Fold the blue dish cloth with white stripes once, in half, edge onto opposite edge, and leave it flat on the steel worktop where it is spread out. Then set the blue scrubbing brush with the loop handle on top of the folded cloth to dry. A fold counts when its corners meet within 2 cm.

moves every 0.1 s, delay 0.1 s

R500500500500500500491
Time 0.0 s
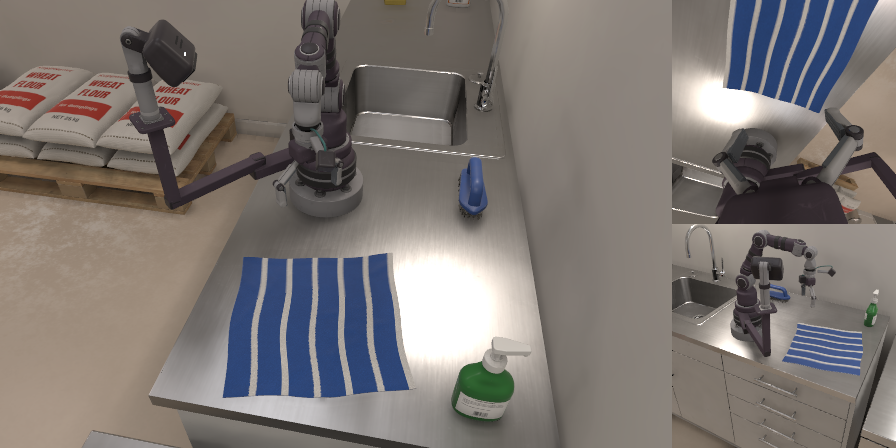C542 R490625406500600500418500443092e494571453

R495505497499503500500
R487512491497508499477
R478520485495513498500
R471526480494517498467
R467530478493519498500
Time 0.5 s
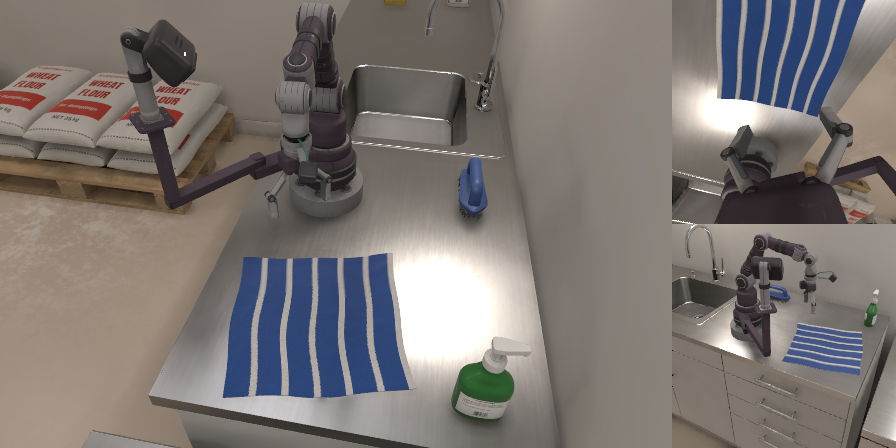C542 R485629402501600496412499452078e492572451

R465531477493520498469
R465532476492520498500
R465532476492520498477
R466534477492519498500
R467537478493517499500
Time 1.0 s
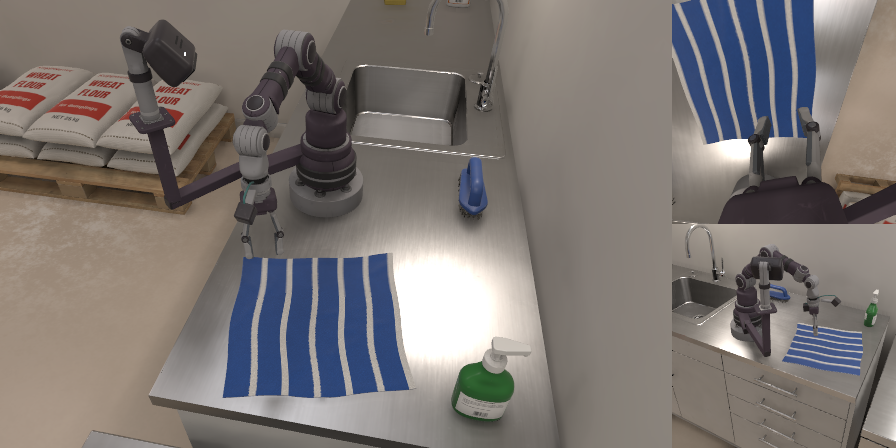C542 R470644392502599485402500481033e484580442

R471540481495513499500
R477544485
R485540490
R492533495
R497521498499500501500
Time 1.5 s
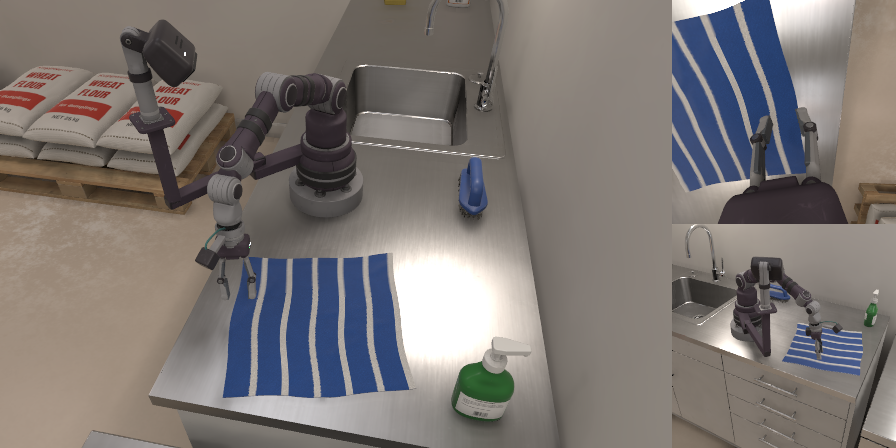C542 R459662385502598480400501495033e476594434

R499511499
hold
hold
hold
R498506500
R495512500
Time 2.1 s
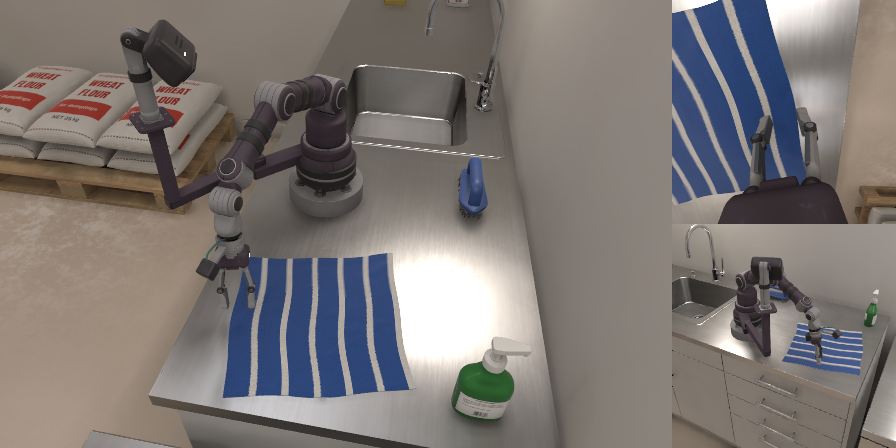C542 R459666384501598479400500495033e475598433

R494516500
R494515500
R496510500
hold
hold
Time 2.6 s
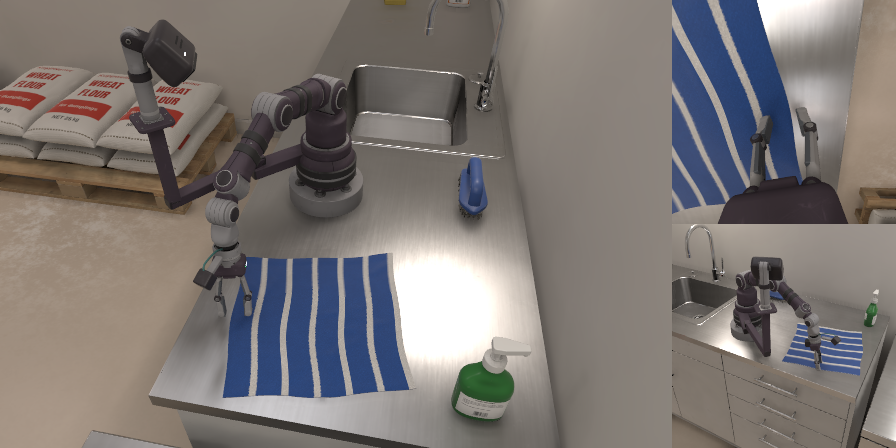C542 R456671384501598479400500495033e474602432

hold
R500501500
R500503500
R500505500
R500506500
R500506500
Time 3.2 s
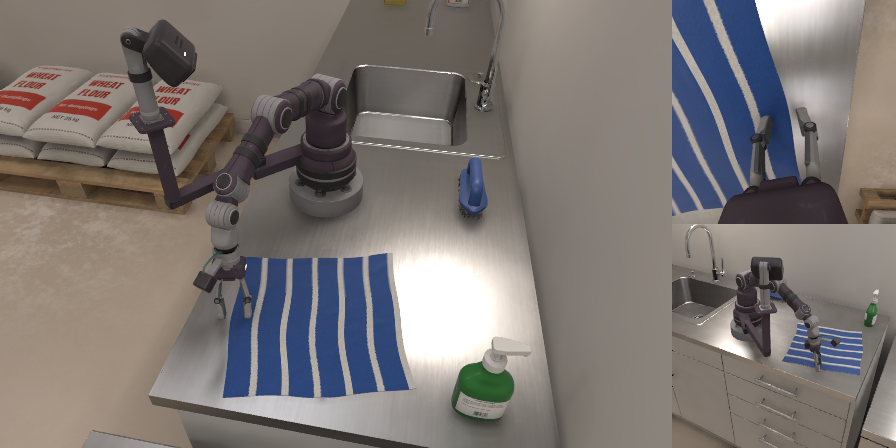C542 R456673384501598479400500495033e474603432

R500500500
hold
hold
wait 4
R500501500
R500501500500500500493
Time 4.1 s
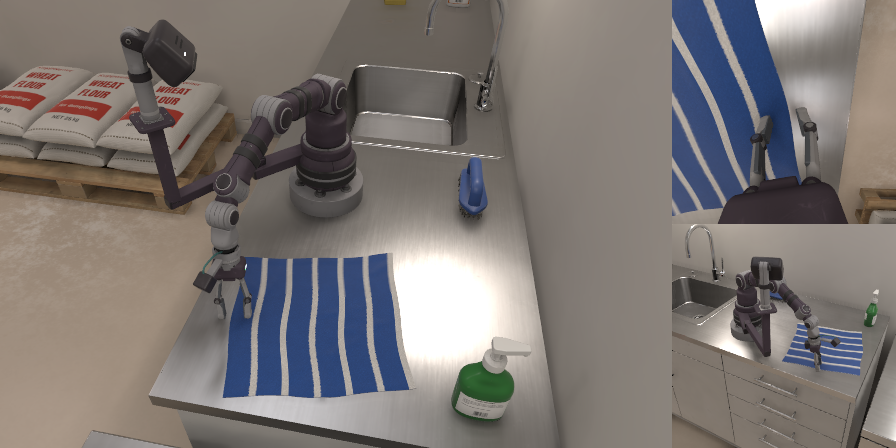C542 R456673384501598479400500495033e474603432

hold
R500501500500500500485
hold
R500502500500500500482
hold
R500502501500500500494
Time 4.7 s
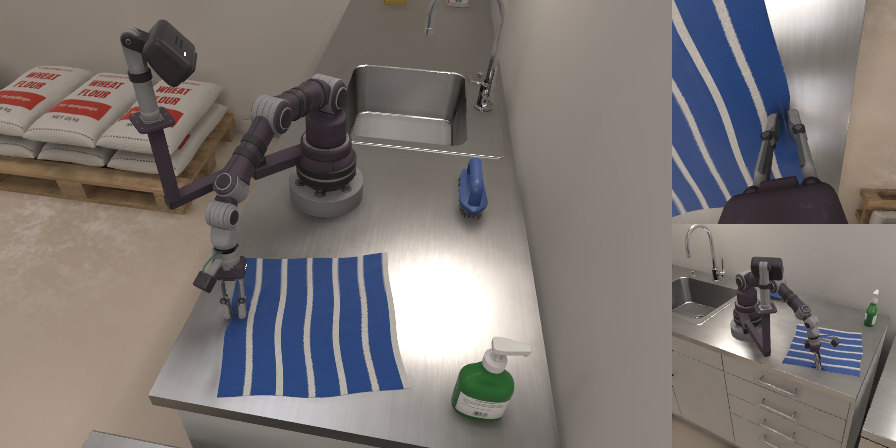C542 R456673384501598479400500495010e473603432

R500502501500500501495
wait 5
R500503500
hold
R500502500
hold
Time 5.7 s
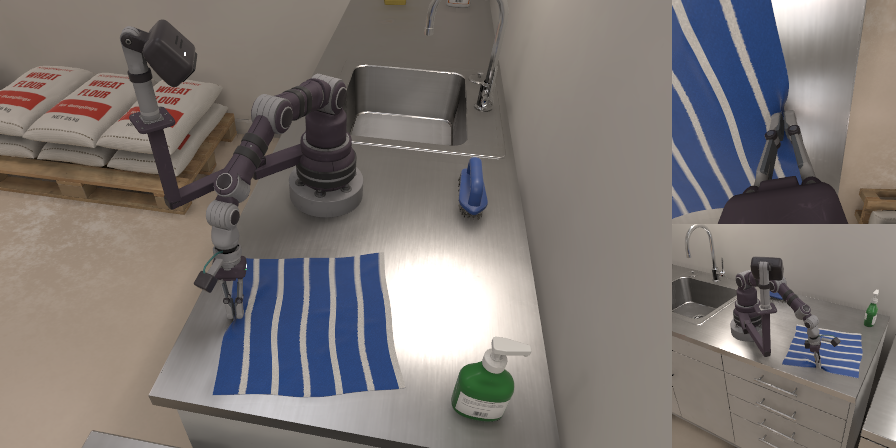C542 R456673384501598479400500495003e474603432

hold
hold
hold
hold
hold
hold
hold
hold
hold
hold
hold
hold
hold
hold
hold
R500503500
hold
R500502501
hold
hold
hold
R500503500
hold
R500502500
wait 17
R509493500500500505500
R519483501500501510500
R529473501500501515500
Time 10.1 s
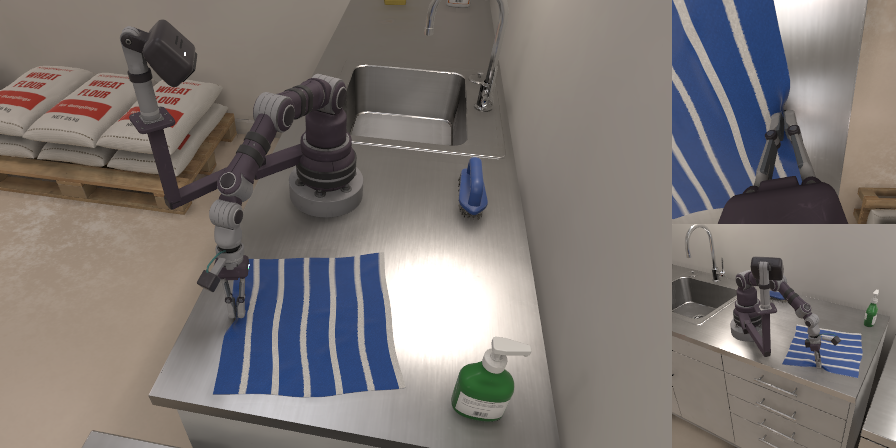C542 R458671384498598479400497495003e475602432

R536467502500500517500
R539465502499500518500
R542465502499500516500
R544468502500500513500
R547473502500500508500
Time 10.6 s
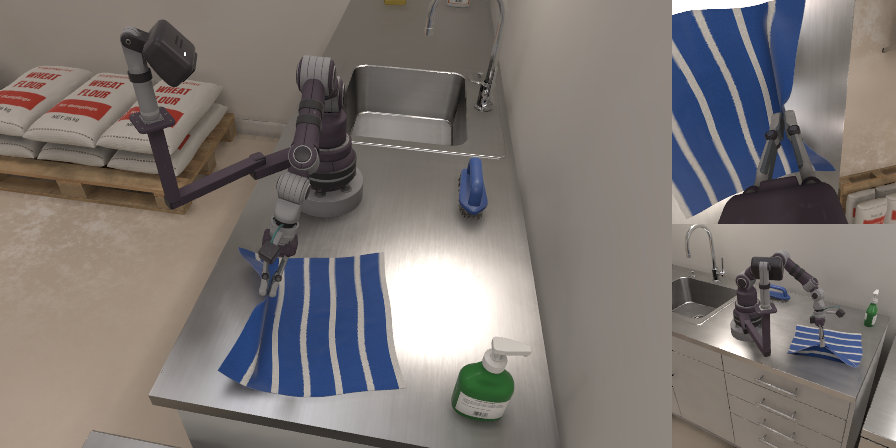C542 R475657385473594478404471496003e492587434

R550480503500500504500
R552487503
R553497503
R553506503
R551516503
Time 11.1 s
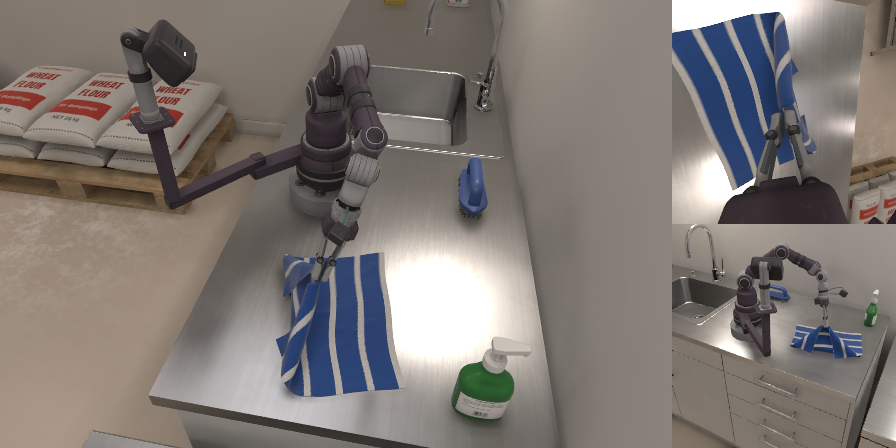C542 R497650387468592478406466496003e506584438

R549523502
R545529502500500500500
R540532502
R533532502
R527529501
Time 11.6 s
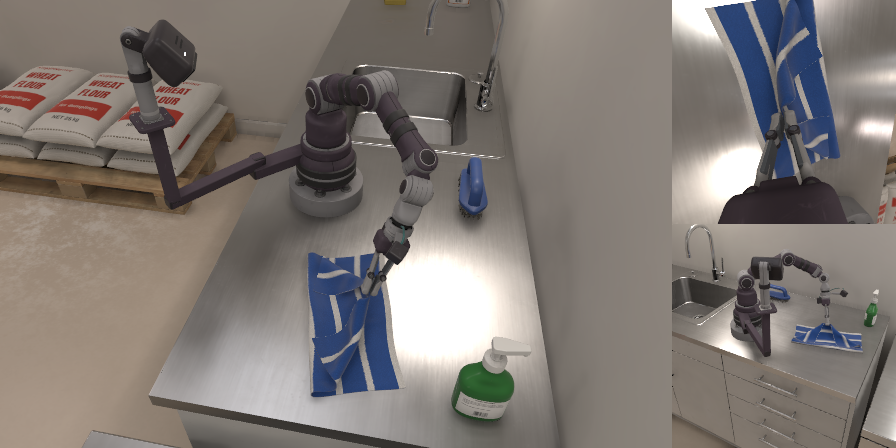C542 R518662388467592478406466496003e517594436

R521524501
R516520500
R510513500
hold
hold
